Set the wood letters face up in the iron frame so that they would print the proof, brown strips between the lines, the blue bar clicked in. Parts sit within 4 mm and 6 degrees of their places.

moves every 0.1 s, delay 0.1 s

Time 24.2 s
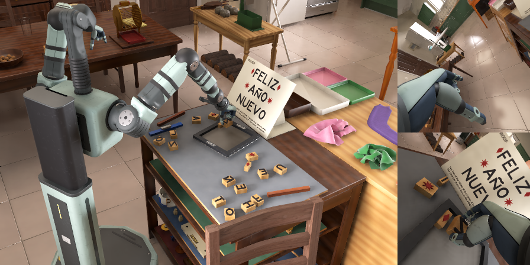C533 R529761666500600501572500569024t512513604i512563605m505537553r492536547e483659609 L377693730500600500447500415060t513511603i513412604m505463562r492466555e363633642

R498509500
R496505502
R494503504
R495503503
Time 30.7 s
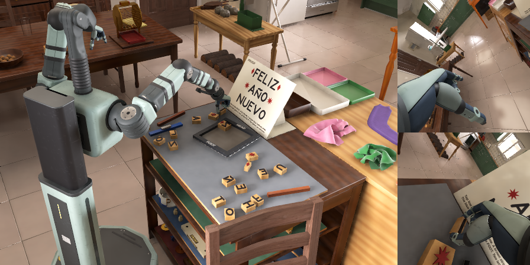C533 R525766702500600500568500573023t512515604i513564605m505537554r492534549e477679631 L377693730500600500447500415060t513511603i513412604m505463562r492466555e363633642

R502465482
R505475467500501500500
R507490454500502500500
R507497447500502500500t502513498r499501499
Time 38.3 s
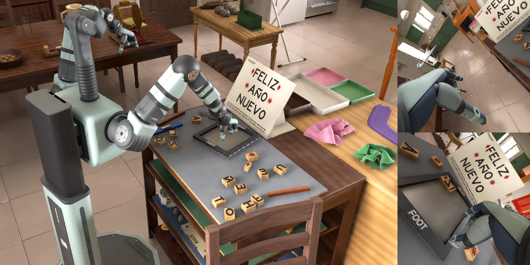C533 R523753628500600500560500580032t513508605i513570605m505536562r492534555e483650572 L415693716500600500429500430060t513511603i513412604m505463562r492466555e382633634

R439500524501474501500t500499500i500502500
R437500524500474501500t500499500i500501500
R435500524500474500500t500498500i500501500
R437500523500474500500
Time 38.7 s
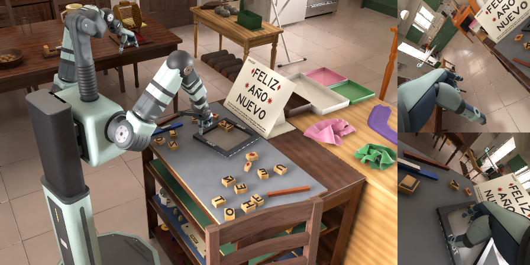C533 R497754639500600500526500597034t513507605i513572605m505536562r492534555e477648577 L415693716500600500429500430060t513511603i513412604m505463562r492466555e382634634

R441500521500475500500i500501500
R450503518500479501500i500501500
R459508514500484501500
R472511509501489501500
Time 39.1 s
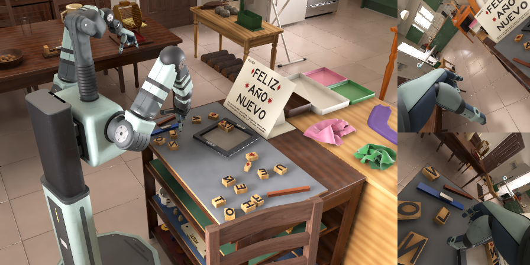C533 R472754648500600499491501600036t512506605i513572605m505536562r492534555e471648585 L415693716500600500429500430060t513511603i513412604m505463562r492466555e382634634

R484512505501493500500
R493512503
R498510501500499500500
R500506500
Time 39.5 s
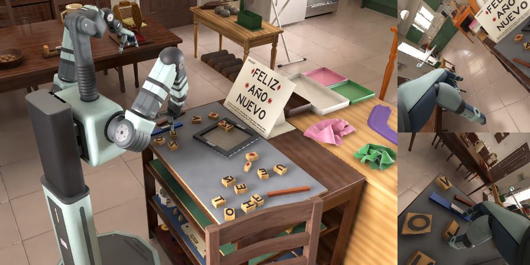C533 R464759652500600500479500598036t512506605i513573605m505536562r492534555e471652591 L415693716500600500429500430060t513511603i513412604m505463562r492466555e382634634

R500503499
hold
hold
hold
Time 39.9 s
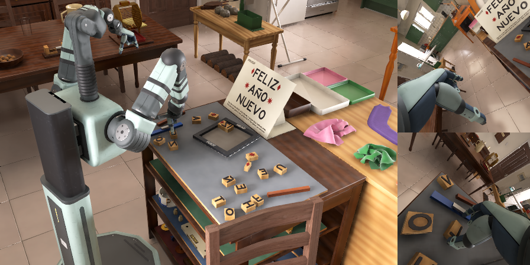C533 R464761652500600500479500598036t512506605i513573605m505536562r492534555e472653593 L415693716500600500429500430060t513511603i513412604m505463562r492466555e382633634

hold
hold
R501499499
R501499498
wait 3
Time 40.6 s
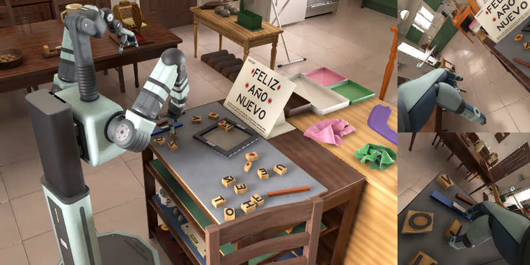C533 R465761652500600500479500598036t512506605i513573605m505536562r492534555e472653592 L415693716500600500429500430060t513511603i513412604m505463562r492466555e382633634

R503502500
R506505501
R505508501
R502510500
R500511499
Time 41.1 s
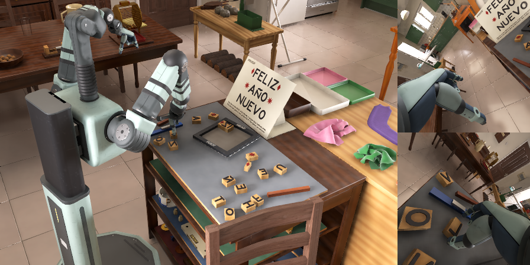C533 R466763652500600500479500598036t512506605i513573605m505536562r492534555e474655593 L415693716500600500429500430060t513511603i513412604m505463562r492466555e382633634

R499512498
R499507499
hold
hold
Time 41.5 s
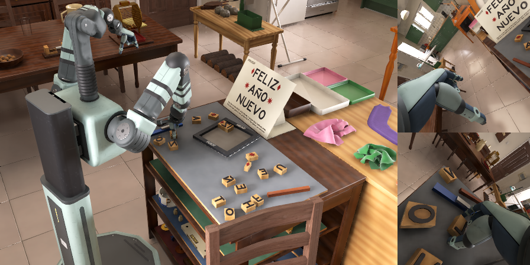C533 R466768652500600500479500598036t512506605i513573605m505536562r492534555e475658596 L415693716500600500429500430060t513511603i513412604m505463562r492466555e382633634

Rt500501500i500498500
Rt500504500i500494500
R500500499t500507500i500491500
Rt500510500i500495500
Rt500509500i500495500
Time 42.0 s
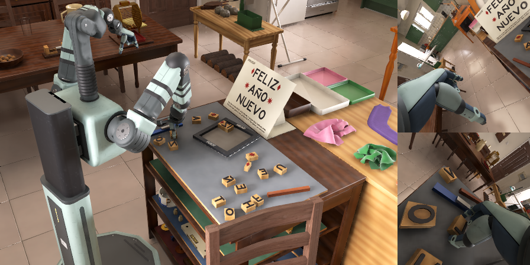C533 R466768652500600500479500598030t513509605i513567605m505536562r492534555e475658596 L415693716500600500429500430060t513511603i513412604m505463562r492466555e382633634

Rt500498500i500498500
Rt500501499i500494499
Rt501506499i501490499m500500498r500500498
Rt501513498i501488498m500500497
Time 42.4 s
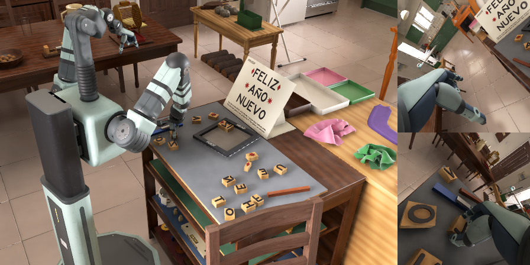C533 R466768652500600500479500598025t512512605i513564605m505536562r492534555e475658596 L415693716500600500429500430060t513511603i513412604m505463562r492466555e382633634

Rr500500497
Rt501515498i501488498m500500497
Rr500500498
Rm500500497r500500498
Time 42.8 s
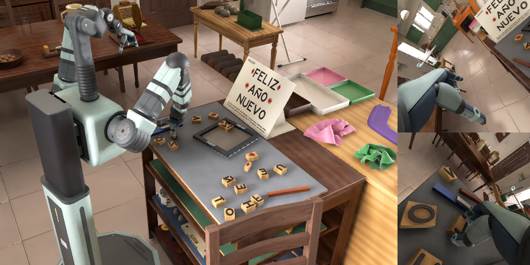C533 R466768652500600500479500598024t513513604i513563605m505536558r492534552e475658596 L415693716500600500429500430060t513511603i513412604m505463562r492466555e382633634

R500497499i502487498r500500498
R500487500
R501476501t500513498m500500498r500500498
R506471501500503500500
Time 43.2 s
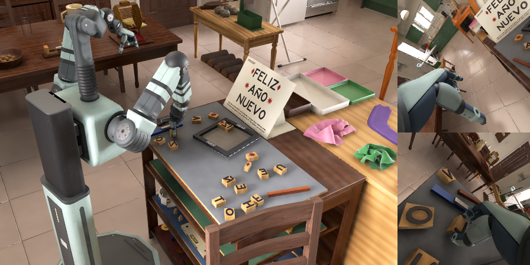C533 R467765653500600500479500598023t513514605i513563605m505536556r492534550e474657595 L415693716500600500429500430060t513511603i513412604m505463562r492466555e382634634

R515471500500507500500
R530477500500512500500t501513498i501486497m500501498r500501499
R544484501500518500500
R554492502500523500500
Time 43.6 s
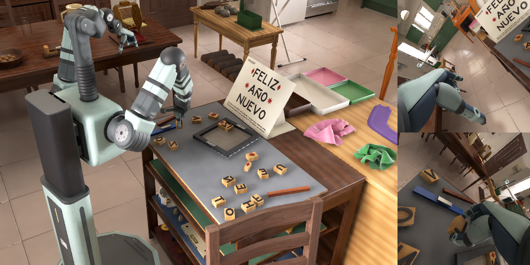C533 R476754653500600500492500600024t512514605i513563605m505537553r492534548e472650588 L415693716500600500429500430060t513511603i513412604m505463562r492466555e382633634

R560497504500526500500
R563501504500527500500t502513498m500501500r500501499
R565501504500527499500
R566499505500527499500
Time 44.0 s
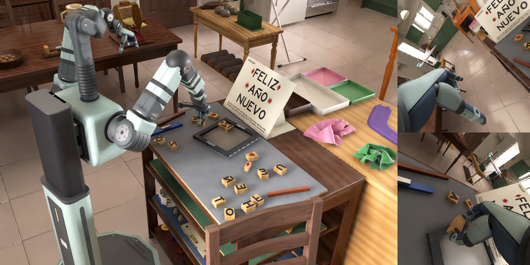C533 R502753655499600500530500595024t513514605i513563605m505538553r492535547e476652586 L415693716500600500429500430060t513511603i513412604m505463562r492466555e382634634

R563498506500526499500
R557500505500525500500
R548502503500521500500
R535504502500515499500
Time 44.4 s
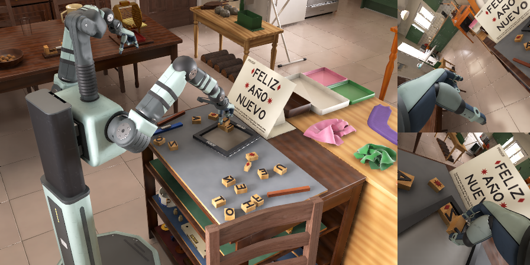C533 R525753657499600500559501580024t513513605i513563605m505538553r492536547e481659590 L415693716500600500429500430060t513511603i513412604m505463562r492466555e382633634

R522506501500509499500
R511509501501505499500
R503511500
R500508499
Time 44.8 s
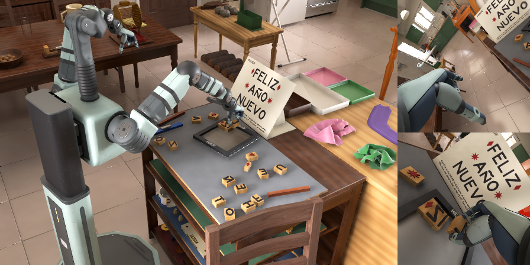C533 R537757657500600500572500570024t513513605i513563605m505538553r492536547e484665593 L415693716500600500429500430060t513511603i513412604m505463562r492466555e382633634

R499503499
hold
hold
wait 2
R500508500499499499500
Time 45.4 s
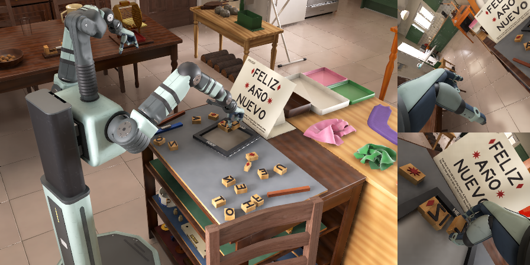C533 R537758657500600500572500570024t513513605i513563605m505538553r492536547e485666594 L415693716500600500429500430060t513511603i513412604m505463562r492466555e382633634

R500516501
R500516500
R500510500
R497506501
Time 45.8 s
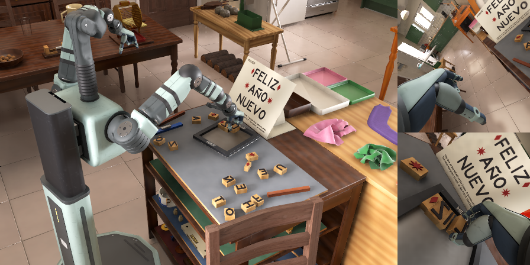C533 R537764658501600499571500570024t513513605i513563605m505538553r492536547e486670596 L415693716500600500429500430060t513511603i513412604m505463562r492466555e382633634

R495503503t500513498
R496503503500500499500
R498503501
R499502500
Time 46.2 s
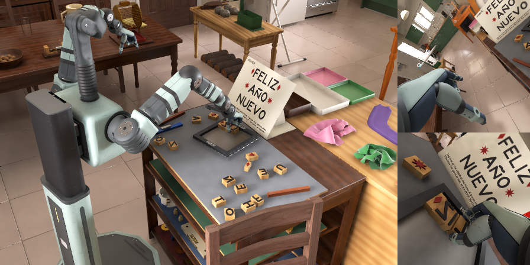C533 R536766659501600499571500570024t513513605i513563605m505538553r492536547e486671597 L415693716500600500429500430060t513511603i513412604m505463562r492466555e382633634

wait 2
Rt500507499i500493499
Rt501500500i500499500
Rt500499500i500501500
hold
Rt500499500i500501500
Ri500501500
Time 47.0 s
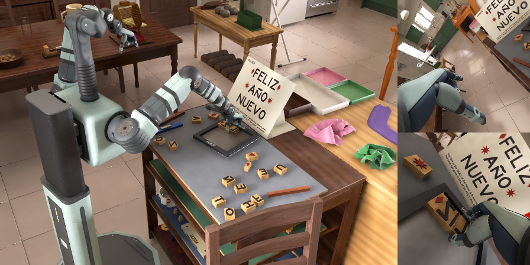C533 R536766659501600499571500570027t513511605i513565605m505538553r492536547e486672598 L415693716500600500429500430060t513511603i513412604m505463562r492466555e382633634

Rt500496500i500503500
Rt500497500
Rt500499500i500503500m500499502r500499502
Rm500499505r500499504
R499493499t500501500r500498506
R499483499m500500505r500499505
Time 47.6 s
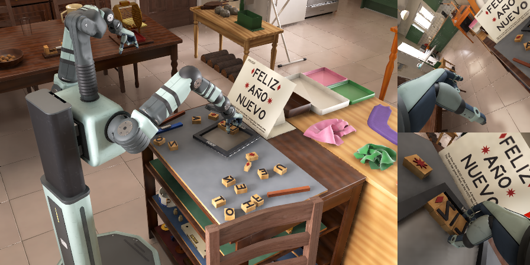C533 R536766659501600499571500570031t513509605i513568605m505537556r492535550e486672598 L415693716500600500429500430060t513511603i513412604m505463562r492466555e382633634

R499477496m500500505r500499504
R499477492500501500500
R499480483500503500500i500501500r500500502
R500481473500504500500
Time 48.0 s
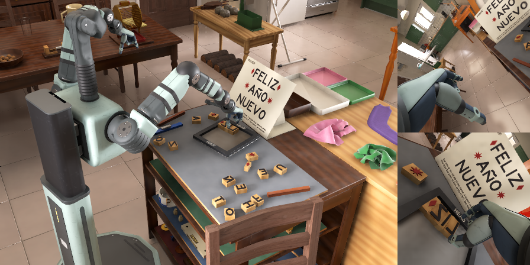C533 R535758657501600499572500570031t513510605i513569605m505537562r492533555e484666595 L415693716500600500429500430060t513511603i513412604m505463562r492466555e382633634

R500485460500505500500t500499500i500501500
R501492448500507501500i500501500
R501497441500509501500i500501500
R501498438500509500500t500499500
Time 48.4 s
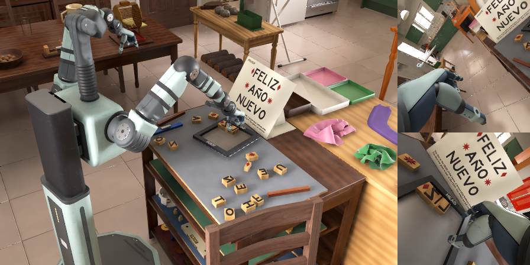C533 R536753639501600499578500563032t513509605i513570605m505537562r492534556e483657585 L415693716500600500429500430060t513511603i513412604m505463562r492466555e382633634

R500499436500509500500t500499500i500501500
R500501435500509500500t500499500e504489459
R500501434500509500500t500499500i500501500e504491457
R500499434500510501500t500499500i500501500
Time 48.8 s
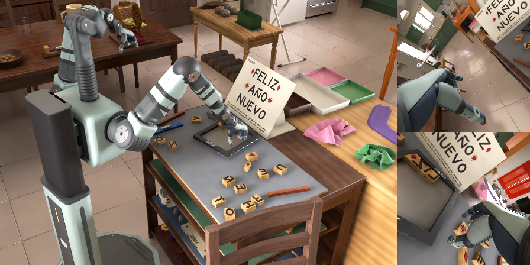C533 R536753612501600500586499552033t513508605i513571605m505537562r492534556e484650569 L415693716500600500429500430060t513511603i513412604m505463562r492466555e382634634

R499497434500510501500t500498500i500501500
R498498434500509500500i500501500
R498499435499509500500i500501500e490494465
R499499439499509500500i500501500e488492483
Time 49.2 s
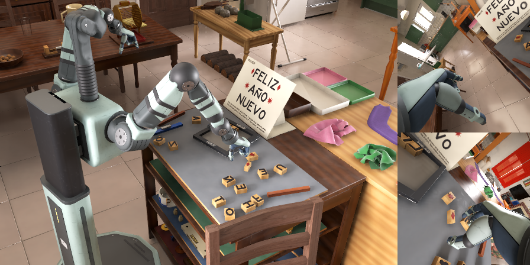C533 R535752587500600500591500541035t512507605i512571605m505537562r492534556e482647549 L415693716500600500429500430060t513511603i513412604m505463562r492466555e382633634

R501501446500508500500t500499500i500501500e491494498
R501505457500506500500i500501500e499499506
R501509469500504500500e506503510
R501510479500503500500e510505512
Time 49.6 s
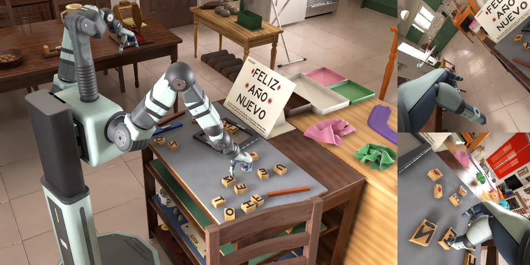C533 R535754564500600500595500530036t512506605i512573605m505537562r492534556e479645545 L415693716500600500429500430060t513511603i513412604m505463562r492466555e382634634

R500511488e511508511
R499513495e512509510
R499511499
R499506500
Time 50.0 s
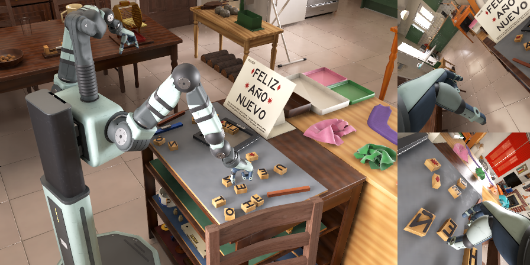C533 R536759558500600500596500528037t512506605i512573605m505537562r492534556e483647549 L415693716500600500429500430060t513511603i513412604m505463562r492466555e382634634

hold
hold
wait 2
R499499501
R498499501
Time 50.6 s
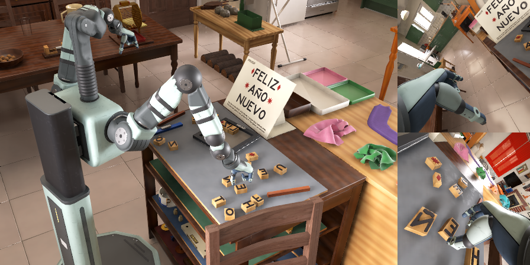C533 R536761558500600500596500528037t512506605i512573605m505537562r492534556e485649549 L415693716500600500429500430060t513511603i513412604m505463562r492466555e382634634

hold
hold
R499499500
hold
R499501500
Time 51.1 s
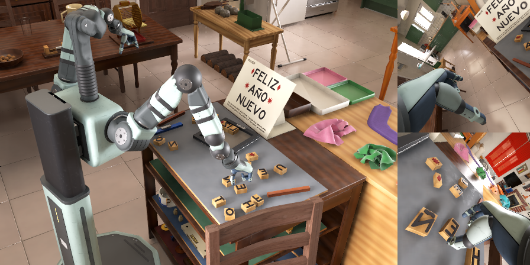C533 R536760559500600500596500528037t512506605i512573605m505537562r492534556e485649550 L415693716500600500429500430060t513511603i513412604m505463562r492466555e382634634

R498507500500501500500
R497514500
R497516499499501500500
R498514498
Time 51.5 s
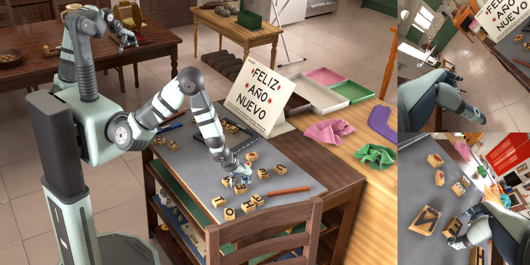C533 R535765559500600500596500527037t512506605i512573605m505537562r492534556e487651550 L415693716500600500429500430060t513511603i513412604m505463562r492466555e382634634

R498508499
hold
hold
Rt500501500i500498500
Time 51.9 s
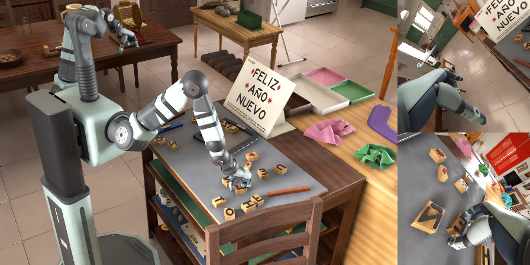C533 R535768559500600499596500527037t512506605i512573605m505537562r492534556e490654550 L415693716500600500429500430060t513511603i513412604m505463562r492466555e382634634

Rt500504500i500495500
Rt500508500i500492500
Rt500510500i500490500
Rt500509500i500495500
Rt500498500i500499500
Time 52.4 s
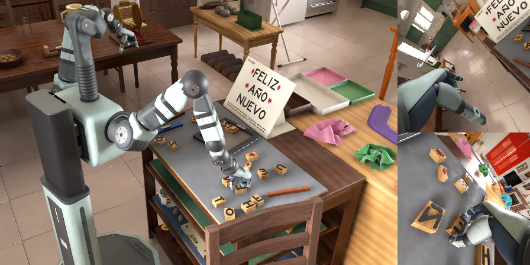C533 R535768559500600499596500527026t512512605i512565605m505537562r492534556e490653550 L415693716500600500429500430060t513511603i513412604m505463562r492466555e382634634

Rt501502499i501494499r500500499
Rt501507498i501489498m500500498r500500498
Rt501513498i501487498m500500497r500500497
Ri501489498
